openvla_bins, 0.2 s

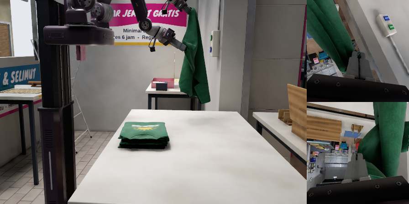R 150 -278 1473, 85 48 20, -24 2 97, 3. L 207 -491 1579, 73 39 56, -18 -68 71, 7. Base. Camera 400, 1 -98 -18

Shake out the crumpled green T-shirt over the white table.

125 122 121 118 116 124 0 124 130 136 141 144 136 10 128 128 128
